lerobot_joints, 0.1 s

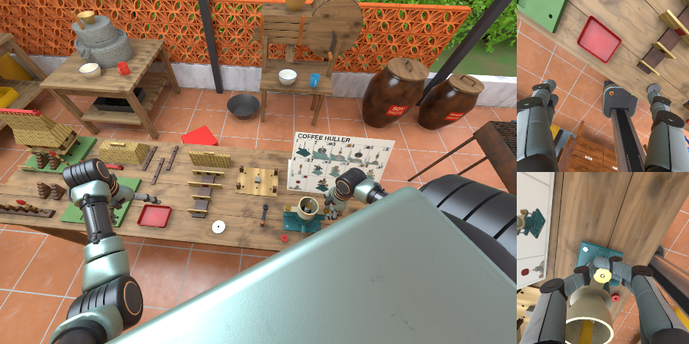R joints -28 42 101 39 -70 -161, 274 -432 892, 0 0 -100, -98 20 0, 4, tips 0 -15 145, 12 -4 139, -12 16 146. L joints 24 0 79 0 -104 90, 545 236 1011, 0 0 -100, 0 -100 0, 126, tips 0 75 145, 12 -74 147, -12 -74 147. Torso joints 933. Base. Head -26 57. Camera 118 -34 1680, 48 -23 -84, -44 -90 0
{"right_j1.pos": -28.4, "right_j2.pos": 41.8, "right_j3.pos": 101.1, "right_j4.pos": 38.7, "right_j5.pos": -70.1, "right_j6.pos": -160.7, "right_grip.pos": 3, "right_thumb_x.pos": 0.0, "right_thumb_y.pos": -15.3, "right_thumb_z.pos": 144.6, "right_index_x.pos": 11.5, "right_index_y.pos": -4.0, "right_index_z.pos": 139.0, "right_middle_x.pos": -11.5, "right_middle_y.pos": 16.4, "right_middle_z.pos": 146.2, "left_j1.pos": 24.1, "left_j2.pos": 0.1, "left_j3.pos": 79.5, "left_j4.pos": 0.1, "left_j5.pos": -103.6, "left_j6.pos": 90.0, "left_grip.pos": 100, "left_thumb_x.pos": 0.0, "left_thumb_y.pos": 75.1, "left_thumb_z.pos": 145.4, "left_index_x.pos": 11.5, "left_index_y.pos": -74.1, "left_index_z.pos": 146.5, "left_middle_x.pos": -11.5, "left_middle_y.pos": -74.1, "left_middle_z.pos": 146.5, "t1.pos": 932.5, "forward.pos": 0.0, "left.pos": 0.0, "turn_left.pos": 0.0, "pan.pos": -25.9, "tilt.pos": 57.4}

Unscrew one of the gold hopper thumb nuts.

{"right_j1.pos": -28.7, "right_j2.pos": 41.6, "right_j3.pos": 101.4, "right_j4.pos": 38.8, "right_j5.pos": -70.4, "right_j6.pos": -154.3, "right_grip.pos": 5, "right_thumb_x.pos": 0.0, "right_thumb_y.pos": -17.3, "right_thumb_z.pos": 144.6, "right_index_x.pos": 11.5, "right_index_y.pos": -2.0, "right_index_z.pos": 139.0, "right_middle_x.pos": -11.5, "right_middle_y.pos": 18.4, "right_middle_z.pos": 146.2, "left_j1.pos": 24.1, "left_j2.pos": 0.0, "left_j3.pos": 79.6, "left_j4.pos": -0.1, "left_j5.pos": -103.6, "left_j6.pos": 90.0, "left_grip.pos": 100, "left_thumb_x.pos": 0.0, "left_thumb_y.pos": 75.2, "left_thumb_z.pos": 145.4, "left_index_x.pos": 11.5, "left_index_y.pos": -74.1, "left_index_z.pos": 146.5, "left_middle_x.pos": -11.5, "left_middle_y.pos": -74.1, "left_middle_z.pos": 146.5, "t1.pos": 932.6, "forward.pos": 0.0, "left.pos": 0.1, "turn_left.pos": 0.0, "pan.pos": -25.8, "tilt.pos": 57.4}
